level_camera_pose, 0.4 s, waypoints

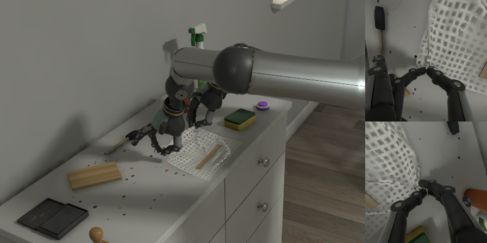R 4 735 1436, -42 89 16, -47 -37 80, 0, tips 0 -7 145, 23 -5 144, 0 10 148, -23 87 142. L -100 735 1276, -28 93 23, 86 35 -38, 0, tips 0 10 143, 23 -88 140, 0 -7 144, -23 -78 145. Camera 776, -2 45 89, 100 5 0
R501684609458589516453463580000t500500500i500500500m500500500r500500500 L475684569472593523586535462000t500500500i500500500m500500500r500500500

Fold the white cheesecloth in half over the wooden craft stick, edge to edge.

R501683609455588517454461580000t500508497m500489496r500501499 L475684569471592525585537462000t500497499i500499500m500505498r500499499
